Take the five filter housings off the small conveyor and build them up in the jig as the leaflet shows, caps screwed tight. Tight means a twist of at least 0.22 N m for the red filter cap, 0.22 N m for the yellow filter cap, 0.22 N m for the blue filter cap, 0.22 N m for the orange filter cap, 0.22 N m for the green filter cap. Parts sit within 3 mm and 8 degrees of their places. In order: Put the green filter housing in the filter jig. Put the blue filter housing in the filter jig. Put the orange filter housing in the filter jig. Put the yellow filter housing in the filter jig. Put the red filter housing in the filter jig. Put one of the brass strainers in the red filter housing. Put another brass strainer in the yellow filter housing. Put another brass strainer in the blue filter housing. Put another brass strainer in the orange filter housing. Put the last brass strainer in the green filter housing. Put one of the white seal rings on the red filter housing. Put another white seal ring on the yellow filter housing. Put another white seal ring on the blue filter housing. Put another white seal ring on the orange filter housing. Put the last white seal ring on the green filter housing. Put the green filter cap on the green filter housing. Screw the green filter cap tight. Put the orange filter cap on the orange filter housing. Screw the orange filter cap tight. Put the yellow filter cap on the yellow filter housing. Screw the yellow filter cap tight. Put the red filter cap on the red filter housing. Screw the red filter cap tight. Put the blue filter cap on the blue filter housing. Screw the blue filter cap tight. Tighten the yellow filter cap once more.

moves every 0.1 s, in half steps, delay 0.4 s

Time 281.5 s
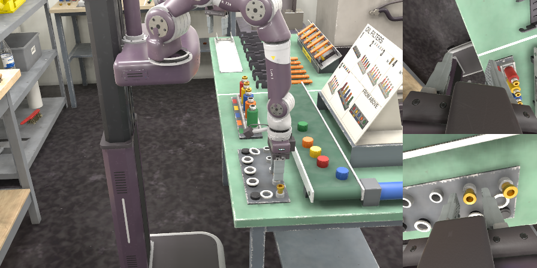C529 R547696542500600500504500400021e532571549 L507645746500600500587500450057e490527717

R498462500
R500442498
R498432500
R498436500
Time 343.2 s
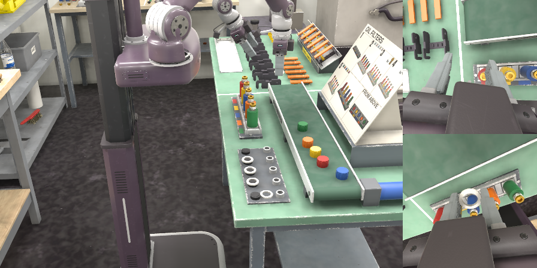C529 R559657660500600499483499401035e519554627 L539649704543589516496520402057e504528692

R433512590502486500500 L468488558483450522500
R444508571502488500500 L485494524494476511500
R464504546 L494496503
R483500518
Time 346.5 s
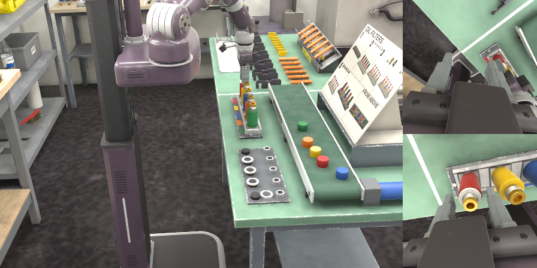C529 R533681695500600500504500400053e507580647 L527645731500600500568500427057e501528707

R498436486500498500500
R496434469500496500500
R496450439500492500500
R494470410500486502500 L498498498500500500500
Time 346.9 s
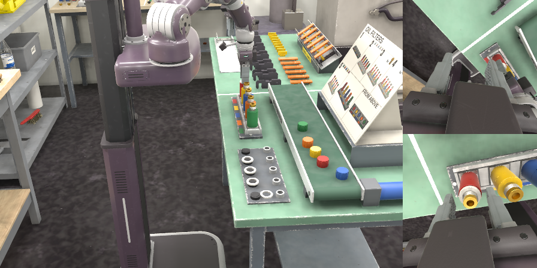C529 R533675695500600500504500400053e507576647 L527645731500600500568500427057e501528707

R493488388498484502500
R493498376498484500500
R493502370498486500500
R493502370498486502500
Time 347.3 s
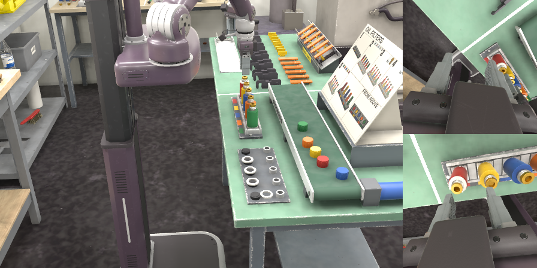C529 R533666684500600501510501401053e507560640 L527645731500600500568500427057e501528707

R491504372498488502500
R491504372498492500500
R491504372498496500500
R493504372
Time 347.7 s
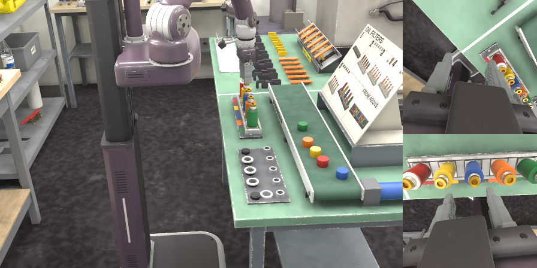C529 R532667658500600501521501402053e509550629 L527645731500600500568500427057e501528707

R493506372
R491510374498502500500
R490522378498506500500e530510431
R492536382500510500500e536526428
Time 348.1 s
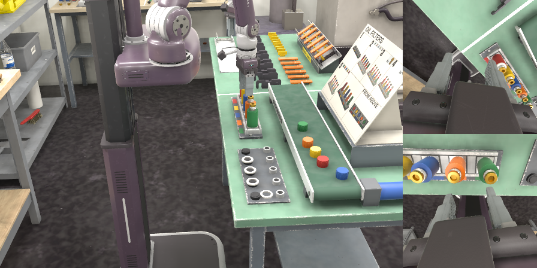C529 R531668628500600501524501403053e513545616 L527645731500600500568500427057e501528707

R493548386500512502500e552542426
R496554393500514502500e551552418
R498558395498516500500e538558410 Le502500500
R494560396498516498500
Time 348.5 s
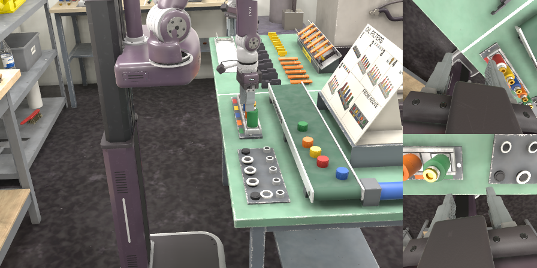C529 R529673606500600500521500402053e521547602 L527645731500600500568500427057e500529706

R494550412498514498500
R495538435498512498500
R495522463
hold
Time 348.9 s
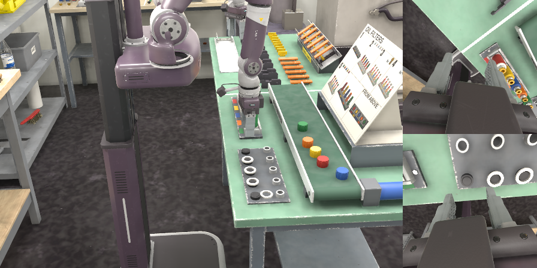C529 R529685583499600501510501400053e531558583 L527645731500600500568500427057e500528706

R500500498498502500500
R500498500
hold
R498504498
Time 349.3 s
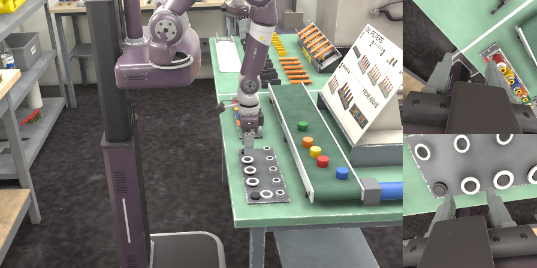C529 R528691574500600501505501400053e533564573 L527645731500600500568500427057e500528706

R498524498
R496544497
R496546497
R498536498
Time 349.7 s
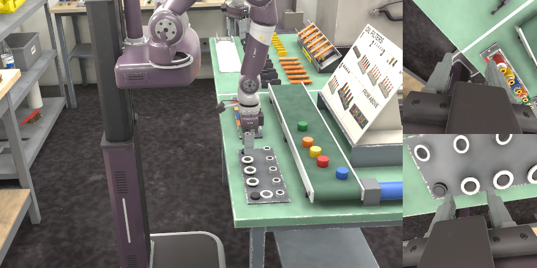C529 R528692574500600500504500400053e533564574 L527645731500600500568500427057e500528706

R498520498
hold
hold
R498498500500500498460
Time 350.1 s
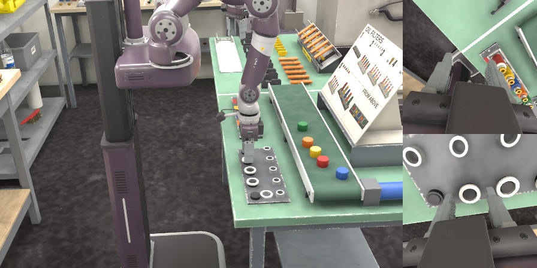C529 R528701574499600500504500400053e535573573 L527645731500600500568500427057e500528706

R498500500500500498460
R500500500500500500460
R500498500500500500490
R498496498500500500490
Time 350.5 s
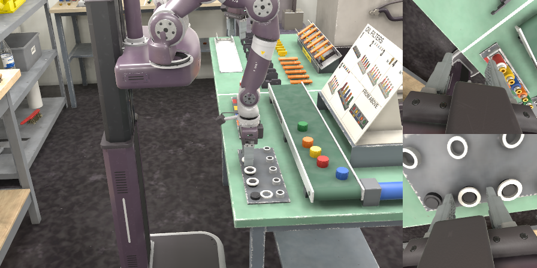C529 R528701574500600500504500400048e535574573 L527645731500600500568500427057e500528706

R498480498500500500490
R498462498
R498442500
R498432500
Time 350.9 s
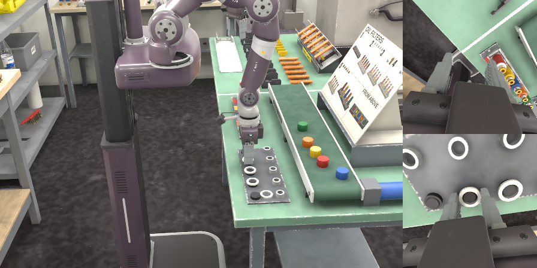C529 R528701574500600500504500400036e535574573 L527645731500600500568500427057e500528706

R498438500
R498452500
R498474500
R498490498
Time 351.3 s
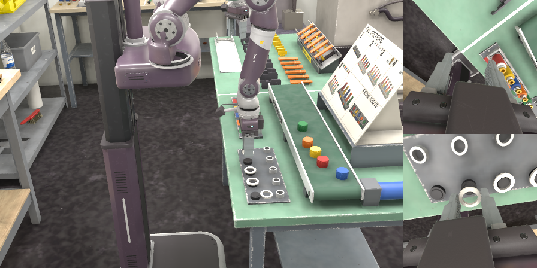C529 R528690574500600500504500400036e532563573 L527645731500600500568500427057e500528706

hold
hold
R498490526500494500500
R500480557500488500500
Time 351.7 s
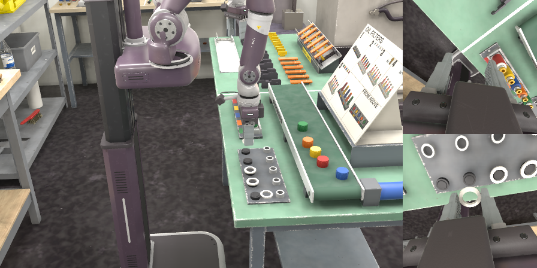C529 R528683574500600500504500400036e530556574 L527645731500600500568500427057e500528706

R503468585500486500500
R504462603500484500500
R505458614502484500500e472462599 L498498500e502500500
R505460612502484500500e473464591 Le502500502
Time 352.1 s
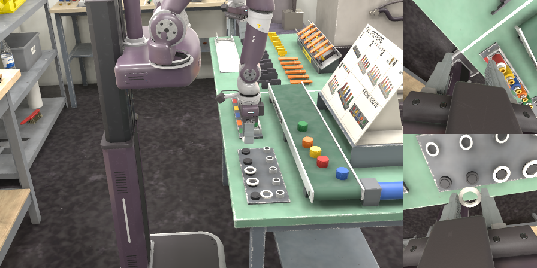C529 R528682580500600499508500400036e529554580 L527645731500600500568500427057e500528706

R507468596e482472576 Le500500502
R505476579500494500500
R508478576500494498500
R505480581
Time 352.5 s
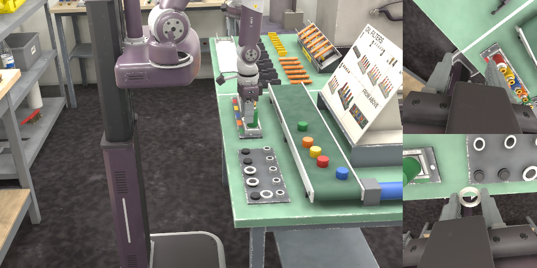C529 R529673603500600499519499402036e523547601 L527645731500600500568500427057e500528706

R504484589
R503486597502502500500
R505486610502504500500
R506486620502508500500
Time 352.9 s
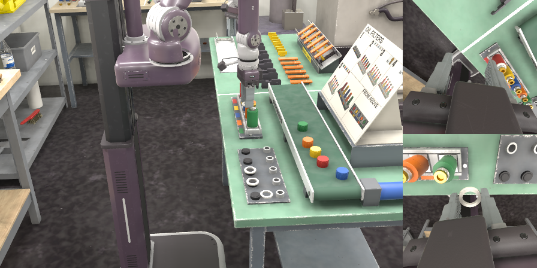C529 R531668623500600499523499403036e519543613 L527645731500600500568500427057e500528706

R505484624502510500500
R505484624502514500500
R505484624502516500500
R506486616502516500500
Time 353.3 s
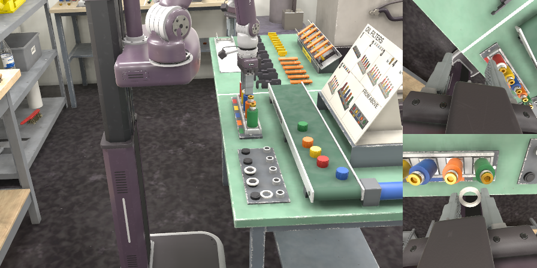C529 R532666643500600499520499402036e513545624 L527645731500600500568500427057e500528706

R505488596502514498500
R503490569502510498500
R499494536502506498500
R499496510
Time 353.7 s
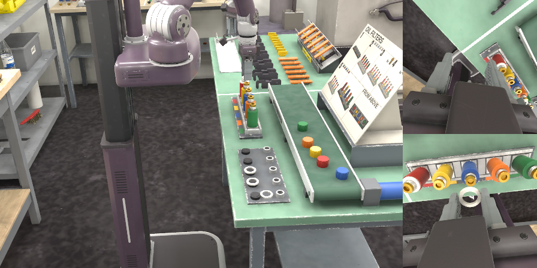C529 R533663669500600498509499400036e509551635 L527645731500600500568500427057e500528706

R498498498502500500500
hold
hold
R498514498
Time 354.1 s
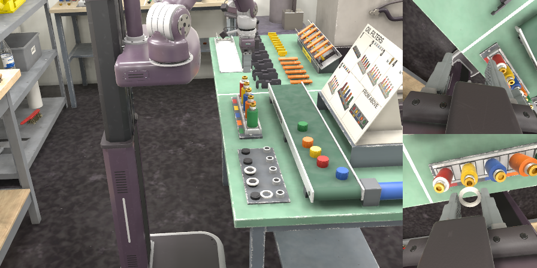C529 R534662678500600499504499400036e508554638 L527645731500600500568500427057e500528706

R498530498
R498550498
R498560498
R498558498
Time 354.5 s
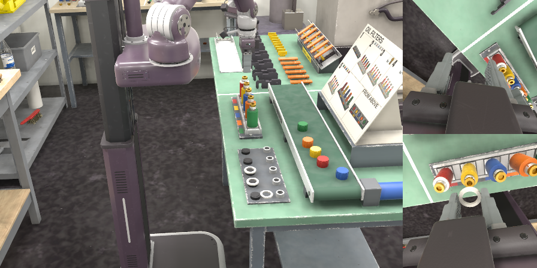C529 R534663678500600500504500400036e508555639 L527645731500600500568500427057e500528706

R498544498
R498534498
R496526497
R496514497
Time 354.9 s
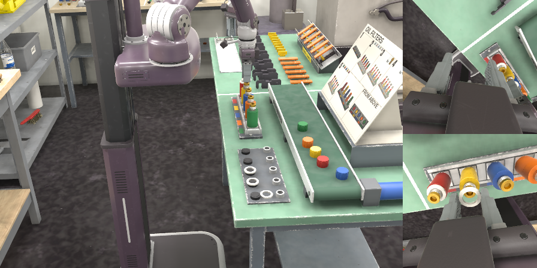C529 R534675678500600499504499400036e510564641 L527645731500600500568500427057e500528706

R498502498
hold
hold
R498500498500500500517
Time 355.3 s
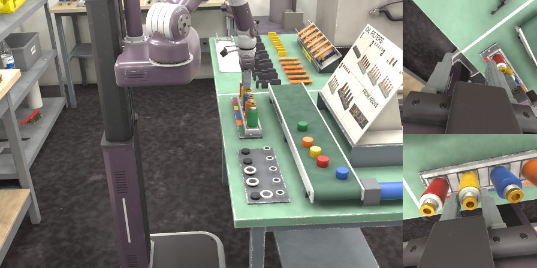C529 R534681678500600500504500400036e510568642 L527645731500600500568500427057e500528706

hold
hold
hold
R498492498
R498472498
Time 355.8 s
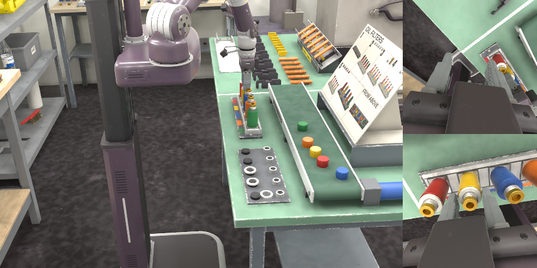C529 R534681678500600500504500400053e511569642 L527645731500600500568500427057e500528706

R499450496
R498436482500498500500
R497434461500494500500
R494454427500488500500
R494478394500484500500
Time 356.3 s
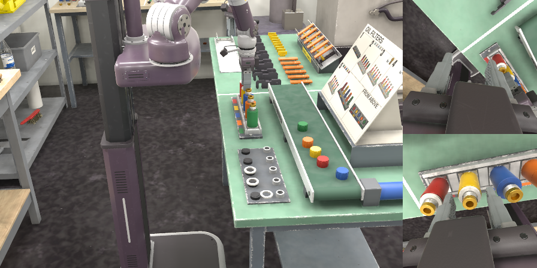C529 R534677678500600500504500400053e510564641 L527645731500600500568500427057e500528706

R493494372498482502500
R492502364498482502500
R493506362498486500500
R493506362498488500500
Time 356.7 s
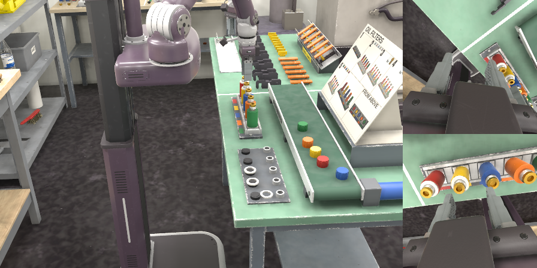C529 R533666665501600501512501401053e510551633 L527645731500600500568500427057e500528706

R491506361498492502500
R491508361
R492516366
R492526368500502500500
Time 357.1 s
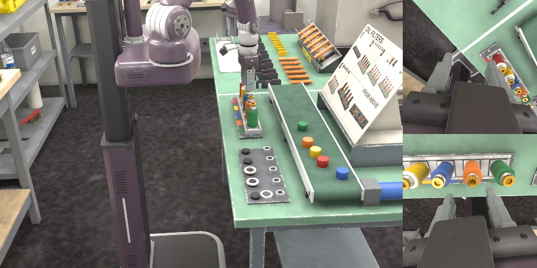C529 R533667636500600501523501403053e515544620 L527645731500600500568500427057e500528706

R491538370500506500500e558532415
R495544374500510500500e554542402
R497548374498514500500e545548391
R491552374498516500500e538554382
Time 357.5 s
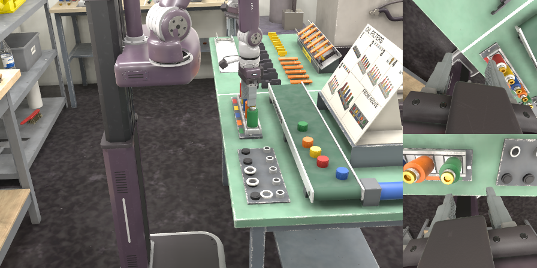C529 R531671608500600500524500403053e524545604 L527645731500600500568500427057e500528706

R493550376498518498500
R494548380498516498500
R494542398496514499500
R496532423496510499500
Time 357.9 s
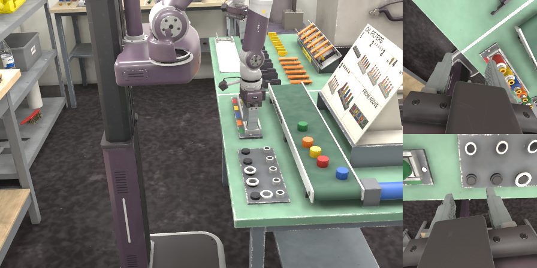C529 R530682582499600501515501401053e534555581 L527645731500600500568500427057e500528706

R498518455
R498506484
hold
hold
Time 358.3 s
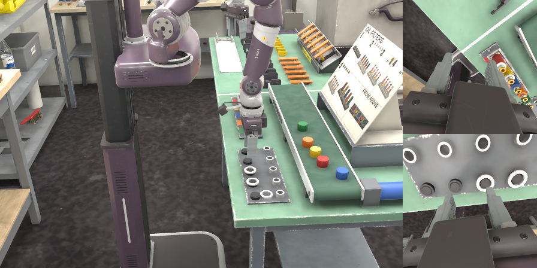C529 R529690562500600501506501400053e534564558 L527645731500600500568500427057e500528706

hold
R498500498500502500500
R498512498
R496532499
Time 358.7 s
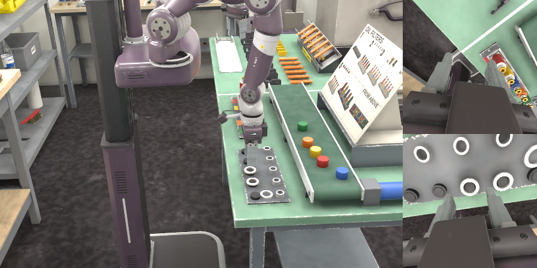C529 R529691558500600500505500400053e534565556 L527645731500600500568500427057e500528706

R496544499
R498542500
R498528500
hold
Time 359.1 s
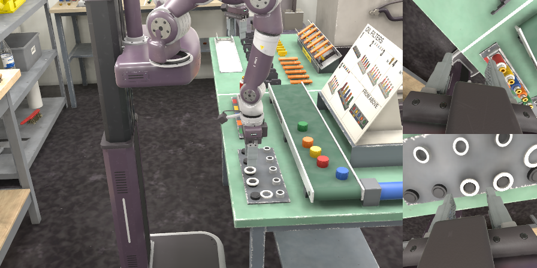C529 R529694558500600500504500400053e535568556 L527645731500600500568500427057e500528706

hold
hold
hold
R498500500500500500460
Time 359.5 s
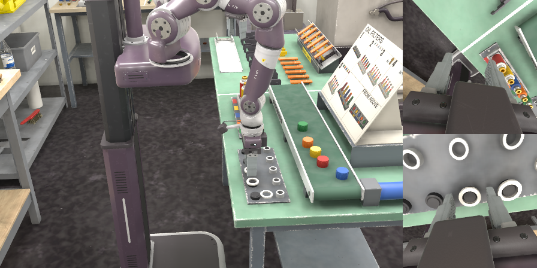C529 R529701558500600500504500400053e536574555 L527645731500600500568500427057e500528706

R498500500500500500460
R498498498500500500464
hold
R498490500
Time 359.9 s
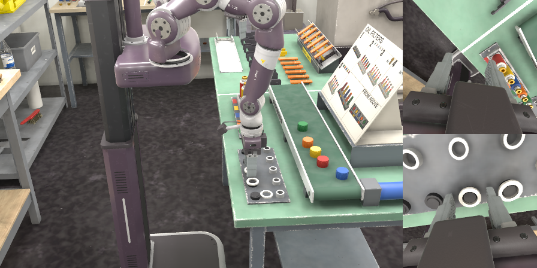C529 R529701558500600500504500400051e536574555 L527645731500600500568500427057e500528706

R498472500
R500452500
R498436500
R498434500
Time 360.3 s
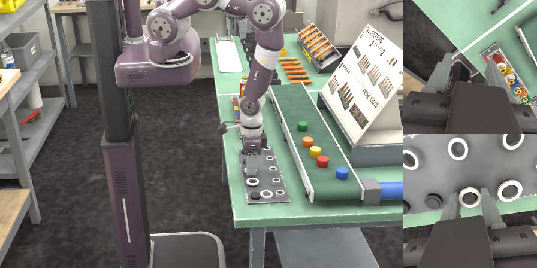C529 R529701558500600500504500400036e536574555 L527645731500600500568500427057e500528706

R498442500
R498462500
R498482500
hold
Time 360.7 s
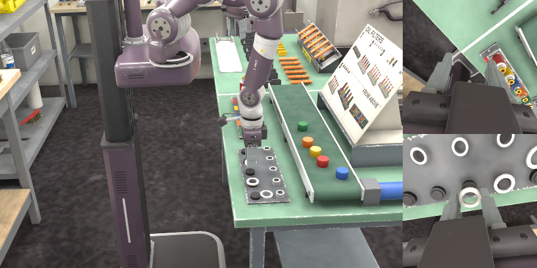C529 R529690558500600500504500400036e533562556 L527645731500600500568500427057e500528706

hold
hold
R498492526500496498500
R500484557500494498500
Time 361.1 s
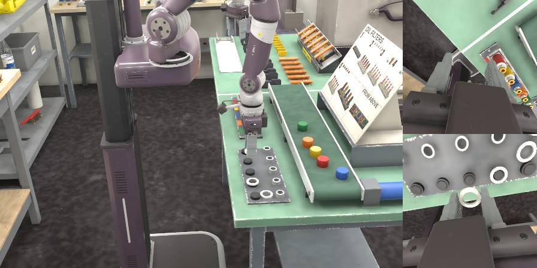C529 R529683558500600500504500400036e531556557 L527645731500600500568500427057e500528706

R504476587500490500500
R504472607500486500500
R504468618502484500500
R504468618502486500500
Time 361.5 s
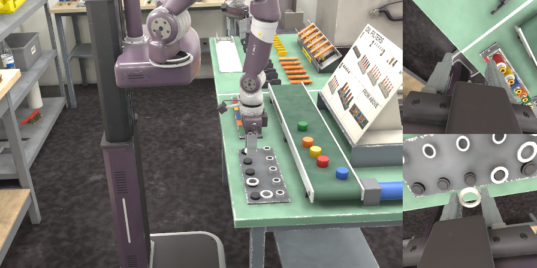C529 R529682563500600500506500400036e532555563 L527645731500600500568500427057e500528706

R504468618502488500500
R504470618504490501500e468472601
R508470618504492501500
R508472616
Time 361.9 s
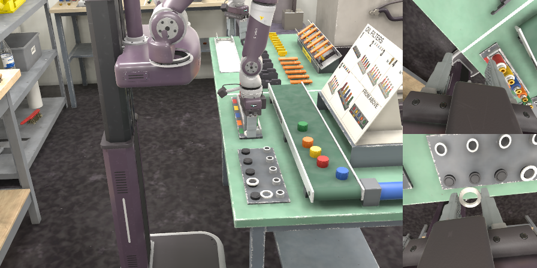C529 R530677584500600499515499401036e530549588 L527645731500600500568500427057e500528706

R506478616500500498500
R508478622500504500500
R507478624502508500500
R503480624502512500500
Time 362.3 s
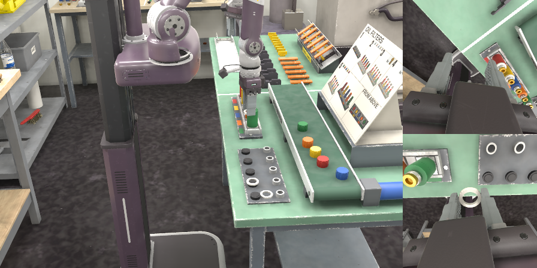C529 R532670610500600500521500402036e523544608 L527645731500600500568500427057e501528707

R504480622502514500500
R506480618502516500500
R505482600502516500500
R502486575502512500500
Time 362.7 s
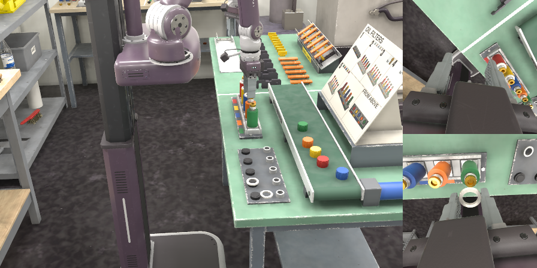C529 R534666636500600499517499401036e515543622 L527645731500600500568500427057e501528707

R500492542
R500496514502502498500
hold
hold
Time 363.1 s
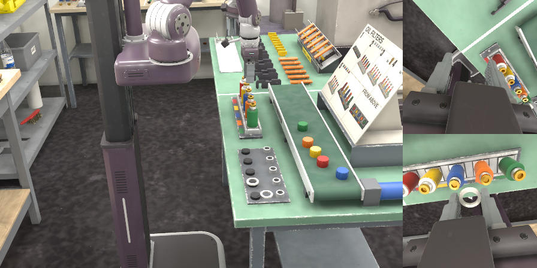C529 R535662658500600499506499400036e511547631 L527645731500600500568500427057e501528707

R498514498
R498530500
R498550498
R498560498
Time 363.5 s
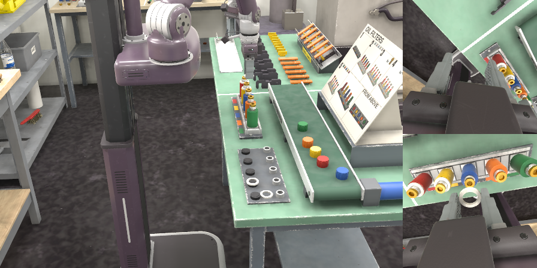C529 R535662662500600500504500400036e511547631 L527645731500600500568500427057e501528707

R498558498
R498546498
R497536495
R498526498
